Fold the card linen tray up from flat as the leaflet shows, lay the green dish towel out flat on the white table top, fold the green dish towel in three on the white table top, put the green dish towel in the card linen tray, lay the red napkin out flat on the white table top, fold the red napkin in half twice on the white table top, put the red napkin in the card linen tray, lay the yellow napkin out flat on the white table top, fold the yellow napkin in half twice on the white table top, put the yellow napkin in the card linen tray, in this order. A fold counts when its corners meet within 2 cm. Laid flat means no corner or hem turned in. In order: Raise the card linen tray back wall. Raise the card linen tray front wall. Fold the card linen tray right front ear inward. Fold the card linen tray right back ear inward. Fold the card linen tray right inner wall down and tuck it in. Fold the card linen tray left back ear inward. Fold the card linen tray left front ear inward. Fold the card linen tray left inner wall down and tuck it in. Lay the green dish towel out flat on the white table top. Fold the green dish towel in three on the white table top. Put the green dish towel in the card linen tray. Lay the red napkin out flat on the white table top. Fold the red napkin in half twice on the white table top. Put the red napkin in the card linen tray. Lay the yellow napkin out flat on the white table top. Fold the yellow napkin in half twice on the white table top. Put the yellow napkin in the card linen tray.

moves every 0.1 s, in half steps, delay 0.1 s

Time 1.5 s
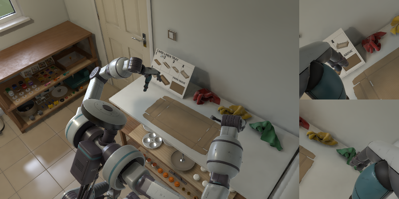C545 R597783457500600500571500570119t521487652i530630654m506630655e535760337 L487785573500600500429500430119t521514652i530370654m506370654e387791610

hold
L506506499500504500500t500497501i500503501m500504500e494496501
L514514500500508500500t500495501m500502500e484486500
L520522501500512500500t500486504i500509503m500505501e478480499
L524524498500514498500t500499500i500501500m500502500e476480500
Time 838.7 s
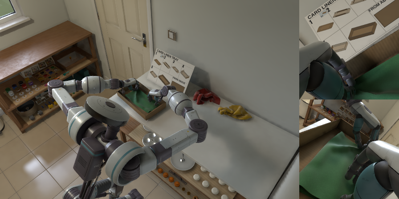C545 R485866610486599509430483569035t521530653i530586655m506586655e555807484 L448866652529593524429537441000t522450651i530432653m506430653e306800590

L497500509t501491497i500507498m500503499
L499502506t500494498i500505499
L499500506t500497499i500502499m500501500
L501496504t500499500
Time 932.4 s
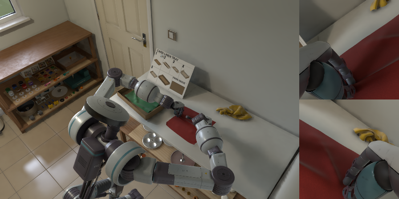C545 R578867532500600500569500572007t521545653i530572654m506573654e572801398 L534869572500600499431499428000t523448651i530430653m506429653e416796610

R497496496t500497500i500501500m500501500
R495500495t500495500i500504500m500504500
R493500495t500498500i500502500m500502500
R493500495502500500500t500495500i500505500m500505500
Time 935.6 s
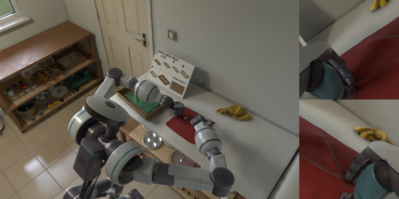C545 R576869530500600500569500572030t522534652i530584654m506586654e571802396 L534869572500600499431499428000t523448651i530430653m506429653e416796610

Rt500502500i500500501m500499500
Rt500507499i500498500
Rt501509499i500497500m500498500
Rt500504500i500499500m500499500
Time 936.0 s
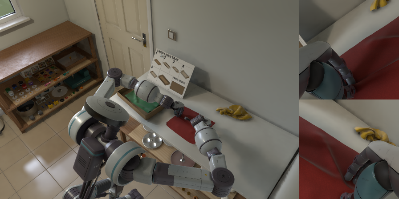C545 R576869530500600500569500572027t522536652i530583654m506585654e571802396 L534869572500600499431499428000t523448651i530430653m506429653e416796610

Rt500493501i500502501m500501501
R500502500500500500500i500503501 L500502500
Rt499492501i500504501
R502502502
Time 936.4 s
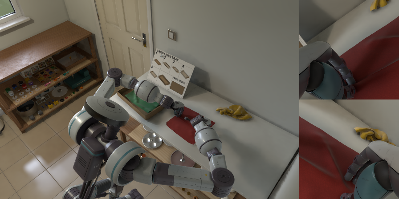C545 R576868530500600500569500572031t522533653i530584655m506585654e571802396 L534869572500600499431499428000t523448651i530430653m506429653e416796610

hold
Rt500499500
hold
R500504500
R500506500
R500508502
R500510502 L502502502
Rt500502500i500499500m500499500
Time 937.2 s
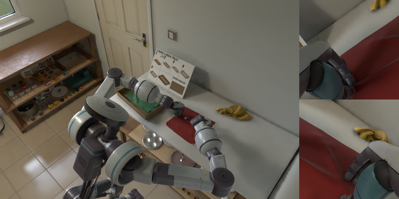C545 R576868530500600500569500572034t521530653i530585655m506585654e571802396 L534869572500600499431499428000t523448651i530430653m506429653e416796610

R500510500t501508499i500495499m500498499
Rt501514497i500491498m500496499
Rt502517496i500490497m500495498
Rt501515496i500493498m500495499
Rt501508498i500496499
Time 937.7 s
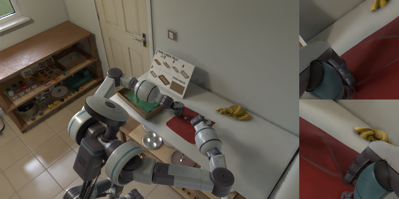C545 R576869530500600500569500572017t522541651i530577653m506581653e571802396 L534869572500600499431499428000t523448651i530430653m506429653e416796610

Ri500497500m500498500
Rt500502500m500498500
Rt500502500i500497500m500498501 L500502500
Rt500503500m500498501
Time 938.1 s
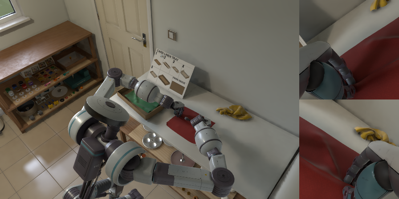C545 R576869531500600500569500572006t523549649i530573652m506577652e571802396 L534869572500600499431499428000t523448651i530430653m506429653e416796610

R498506500t500503500i500497500m500497501
Rt500503499i500497499m500498500
Rt500504499i500496499m500497500
hold
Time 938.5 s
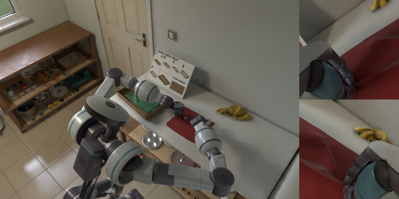C545 R576869531500600500569500572001t523551649i530571652m506573652e571802397 L534869572500600499431499428000t523448651i530430653m506429653e416796610

hold
R498508498t500504499i500496499
Ri500495499m500498500
hold
Rt500505499
Rm500498500
Ri500494499
Rt500506498
Rm500497499
Rt500507498i500493498
Rt500508498
hold
Rm500497499
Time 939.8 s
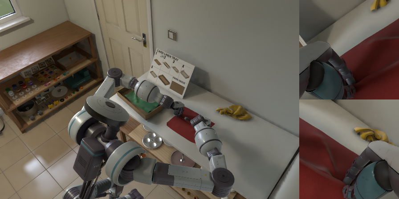C545 R576869531500600501570499572000t523551651i530570653m506571653e571802396 L534869572500600499431499428000t523448651i530430653m506429653e416796610

Ri500492497
Rt500509497 L500500500498500502500
L500498500497500505500t500493498
L500498498495500505500t500498499i499503499m500500501
L498498498t499507502i500498501m500496502
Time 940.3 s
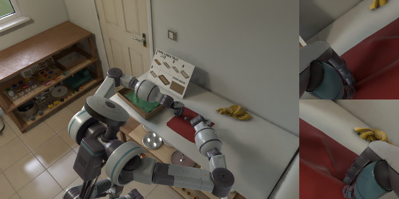C545 R576869530500600501570499572000t523551651i530570653m506571653e571802396 L534868572498600498431497428000t522448651i530430653m506430652e416795610

L495500497t499513503i500493502m500492502
L495502497i500495502m500495501
L495502497t500510501i500493500m500495500
L495502497t500506500i500495500m500496500
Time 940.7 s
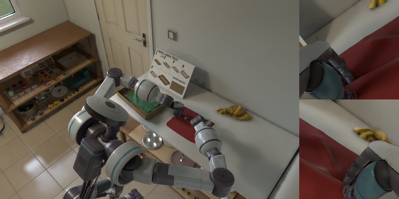C545 R576869530500600501570499572000t523551651i530570653m506571653e571802396 L533868571497600496431496428015t521459653i530425655m506424654e416795610

L497504496502500498500i500495500
L500506498503500495500i500498500
L500510498505500495500
L500510500i500499500
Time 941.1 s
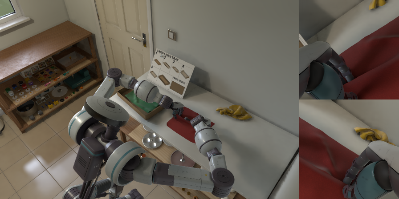C545 R576869530500600501570499572000t523551651i530570653m506571653e571802396 L532868570500600498431498428023t521464653i530421654m506421654e415796611

L500510500502500500500
hold
hold
Li500499501
Lm500499501
Li500498501
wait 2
L500510502500500500500t500499500i500501500m500501500
L503510504t501497500i500502500
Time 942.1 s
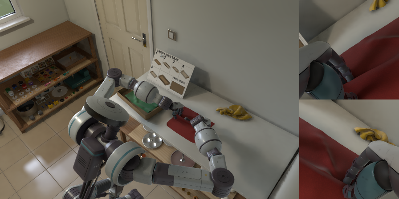C545 R576869530500600501570499572000t523551651i530570653m506571653e571802396 L532868570501600500431501428023t521464653i530421655m506420655e415796611

Lt501492499i500506499m500503499
L505510503t501489498i500507498m500504499
L505510505t502484496i500509497m500505498
L505510505t502485496i500508498m500505499
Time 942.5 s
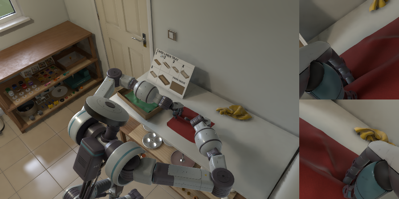C545 R576869530500600501570499572000t523551651i530570653m506571653e571802396 L533869570501600500431500428012t521458652i530427653m506424654e415796611

L503508506m500504499
L503508506
Lt501491497i500505498m500503499
L503508504t501490497i500506498m500503499
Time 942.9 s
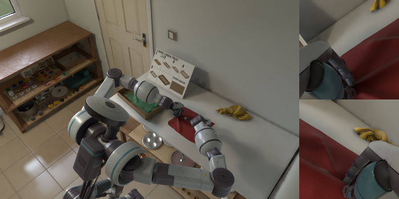C545 R576869530500600501570499572000t523551651i530570653m506571653e571802396 L533869571501600500431501428004t522453651i530430653m506428653e415797611

L503508504
L503508506
Lm500502500
hold
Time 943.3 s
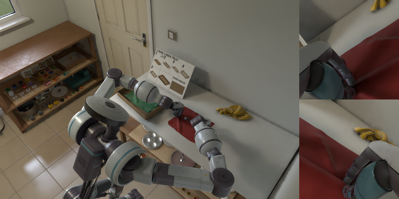C545 R576869530500600501570499572000t523551651i530570653m506571653e571802396 L534869572501600500431501428001t521452651i530431653m506430652e415797611

Li499507498
Lt502490497
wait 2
Li500507498m500502500
R500506500 L500504500
R500496502 L500496500t503489497e502490500
R500486502500500500500 L498488498i500507498e500486500
R500478500502500498500 L497482496502500500500t503490497i500507498e500486500
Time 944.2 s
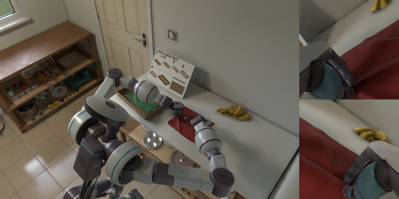C545 R576869531500600500570500572000t523551651i530570654m506570653e571802396 L534868572501600500431501428000t520450651i530432653m506431653e415796611

R498472498m501497499 L497474496m500502499e498486500
R497470496 L497470496i499508497e498484500
R497468496 L498468498t503490497e496482501
R495470495 L495468497e496482501
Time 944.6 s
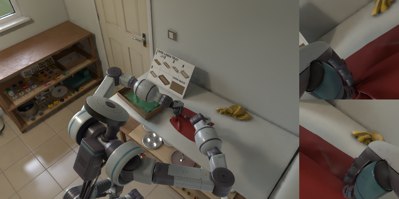C545 R576863530501600501570498572000t523551651i530570653m506570653e571800396 L533863571502600501431502428000t520449651i530432654m506433652e415793611

R493468495 L493466493e496482501
R491466493 L491462491m501502500e494480501
R491462491 L491460491e494478501
R491462491 L491462491498500502500i500509497e494478501
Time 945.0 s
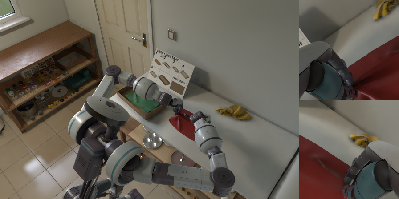C545 R574857529501600501569499572000t523551651i530570653m506570653e571798394 L532856570501600501431502428000t520449651i530432654m506433652e414789611

R491466491498500502500 L491466491e494482501
R493466493 L493466491498500502500e496482501
R493470491496500503500 L490468489498500502500e494482501
R490470489 L490470489e498484498
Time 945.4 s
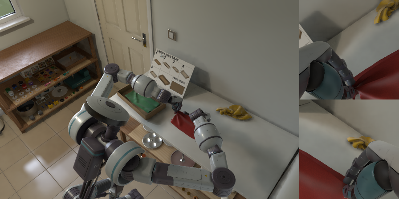C545 R573849527500600501570499572000t523551651i530570653m506570653e571795393 L530849568501600500431500428000t520449651i530432654m506433653e413785611

R493468491 L493470491498500500500e496482499
R490478489498500502500 L490480489496500503500
R493480491 L493478491
R493480493498500502500 L495478493
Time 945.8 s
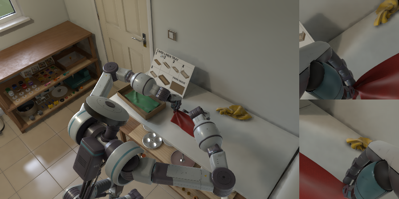C545 R571843525499600500570501572000t523551651i530570653m506570653e570792392 L528843566500600498431499428000t520449651i530432654m506433653e412782611

R495484493 L497484494
hold
hold
hold
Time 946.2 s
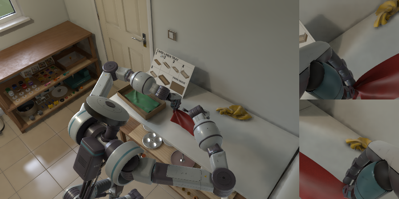C545 R570840524498600499570502572000t523551651i530570653m506570653e570791391 L527840565499600498431498428000t520449651i530432654m506433653e412781611

hold
hold
hold
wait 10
R493490495498500500500 L493490495498500502500
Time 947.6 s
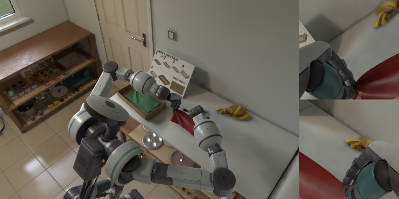C545 R570840524498600499570502572000t523551651i530570653m506570653e570791391 L527840565499600498431498428000t520449651i530432654m506433653e412781611

R488480490496500503500 L486482488
R490476489496500503500 L486480488497500505500
R497482492496500503500 L493484495
R505490503496498503500 L505492505497500505500
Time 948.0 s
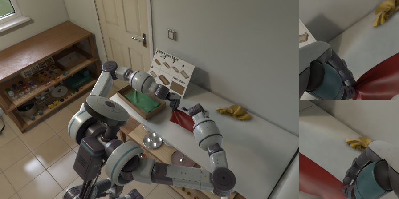C545 R568837522497600497569504572000t523551651i530570653m506570653e570790390 L525837563497600496431495428000t520449651i530432654m506433653e411779611

R512498512494498503500 L512498512497500505500
R517502520495500505500e506498515 L519502519495500505500e508496497
R522502523495502505500e506494527 L522502525495500505500
R524502523e506494525 L524504525497500505500
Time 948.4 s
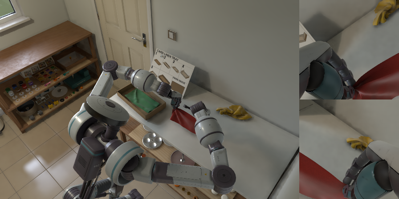C545 R570836525494600494569509572000t523551651i530570653m506570653e571789393 L527836566494600494431491428000t520449651i530432654m506433653e412779610

R524506523496500503500 L524506523496500503500
R523510521496500503500 L522512523496500503500e508506499
R522510523496500503500 L522510525496500503500
R524514523496500503500 L520514525496500503500
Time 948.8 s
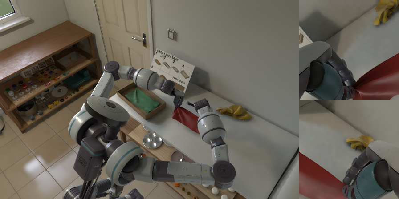C545 R575837529492599491569512571000t523551651i530570653m506570653e572789399 L532838571491599491431487428000t520449651i530432654m506433653e415780610

R524516525497500505500 L522516525496500503500
R527516528497500505500 L526514526497500505500
R527516528495500505500 L527514528495500505500
R527516528494500503500 L525514529495500505500
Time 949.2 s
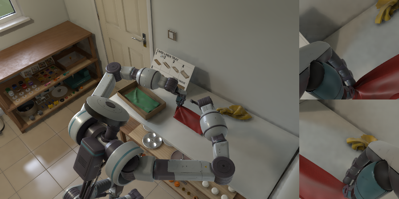C545 R580840534488599488568517571000t523551651i530570653m506570653e573790405 L537841576488598488432483429000t520449651i530432654m506433653e418782609

R527516528496500503500 L522516527494500503500e514506496
R527518528496500503500 L524518527496500503500
R528520526497500505500 L525518529496500503500
R526522526497500505500 L525520529496500503500
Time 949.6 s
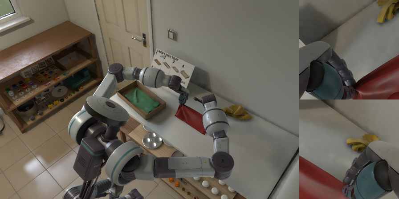C545 R585844540486598484568521570000t523551651i530570653m506570653e574791413 L542844581485598484432478430000t520449651i530432654m506433653e421783608

R526522526496500503500e501502534 L525520529498500502500
R524520527496500503500e499500536 L526522526498500502500m500502499
R524520525 L524524525496500503500
R522522525498500500500 L524520525
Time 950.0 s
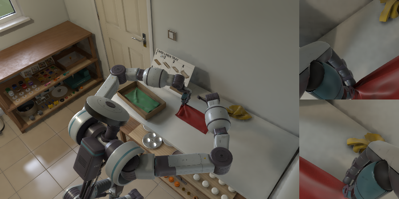C545 R590848545482597481567526570000t523551651i530570653m506570653e574792421 L547848587482597482433475430000t521449651i530432654m506433653e425787607

R521528521498500500500 L521526521498500502500
R520524523 L524524523
R519522521500500500500 L521526521
R517522520 L519524519500500500500
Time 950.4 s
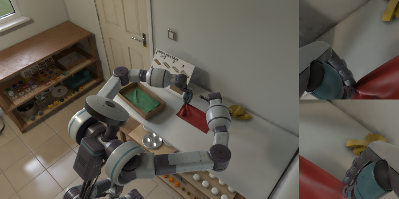C545 R595853550482596480567527569000t523551651i530570653m506570653e574794427 L552854591481596480433472431000t521449651i530432654m506433653e430789605

R517522518500500500500 L517522520
R517522518 L515522520
R517520518500500500500 L515522516
R515520518e499502520 L515520516500500500500
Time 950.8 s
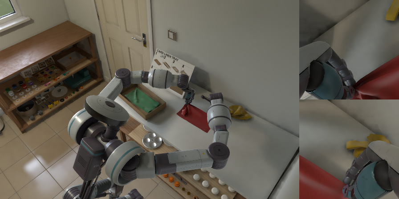C545 R598858554481596480567528569000t523551651i530570653m506570653e573796432 L555858595480596480433472431000t521449651i530432654m506433653e433792603

R516520514 L514518514e511504494
R514520512 L512518514
R514516512 L512514514
R510520511 L510522513
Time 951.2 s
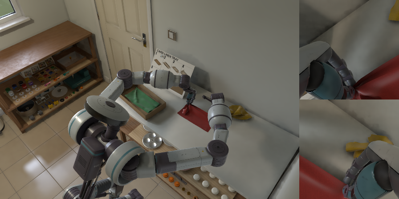C545 R601862557481596480566528569000t523551651i530570653m506570653e573797436 L558862598480596480433472431000t521449651i530432654m506433653e435794602

R512518512 L512520512502500498500
R512518510502500498500 L512518510
R509516509 L507516509502500498500
R505510505 L505510505
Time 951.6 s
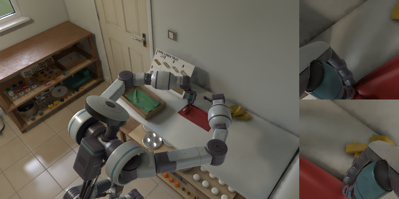C545 R604866559482596480567527569000t523551651i530570653m506570653e572799439 L560866601481596480433472431000t521449651i530432654m506433653e437797601

R500504502502500500500m500497499
R500500500
hold
hold
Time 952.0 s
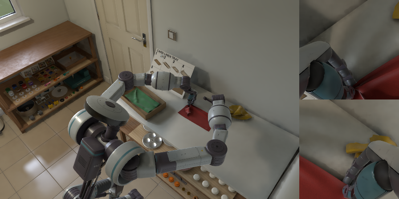C545 R604866560482597481567526570000t523551651i530570653m506570653e572800439 L561867601481596481433473431000t521449651i530432654m506433653e438797601

hold
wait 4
L500502502502500500500t502491497i499508497
L502502502502500498500t502492498i499507498m500501500
L502502502502500498500t502496499i499504499m499500500
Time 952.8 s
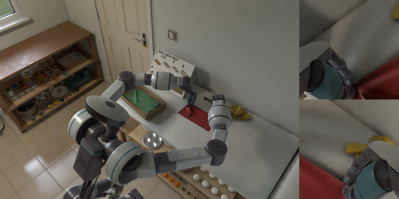C545 R604866560482597481567526570000t523551651i530570653m506570653e572800439 L561867601482597481433474430000t520449651i530432654m506433653e438797601

L503502504502500498500t501502501i500499500m500497501
L503500504t501508501i500494500m500493501
L503500504502500498500t501506501i500497500m500496501
L505500503t500508501i500494501m500495501
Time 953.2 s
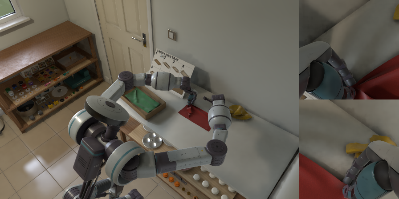C545 R604866560482597481567526570000t523551651i530570653m506570653e572800439 L562867602483597482433475430004t521453652i530429654m506429654e437798601

L503500504t500504501i500498501
L505498503502500500500t500506500i500495500m500495500
L505494503504500497500t500501500i500499500m500499500
L503488504t500504500i500496500m500496500
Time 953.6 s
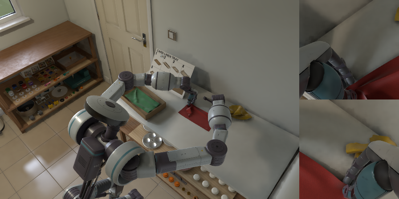C545 R604866560482597481567526570000t523551651i530570653m506570653e572800439 L562867603484597484432477430015t521460653i530425655m506424654e438798601

L501480504502500498500t500501500i500498500m500498500
L498472502504500497500t500505500i500495500m500495500e493480505
L496468499503500495500t501501500i500499500m500499500e489476508
L491466495503500495500t501504500i500496500m500496500
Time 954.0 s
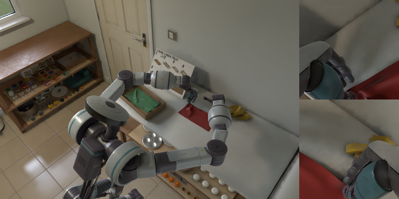C545 R604867560482597481567526570000t523551651i530570653m506570653e572800439 L562863604486598486432480429022t521463653i530421655m506421654e437795602

L489462494505500495500t500502500i500499500m500499500
L484466490505500495500t500504500i500496500m500497500
L480466489505500495500t500501500i500499500m500499500
L473468484505500495500t500503500i500497500m500497500
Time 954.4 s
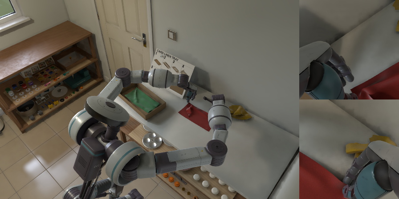C545 R604866560482597481567526570000t523551651i530570653m506570653e572800439 L560855602490599489431485429028t521466653i530418655m506418655e433792604

L467468481507500495500t500501500i500499500m500498500
L462472473507500493500t500503500i500497500m500497500e462478514
L457474470507500493500i500499500m500499500
L459484470505500495500i500498500m500498500
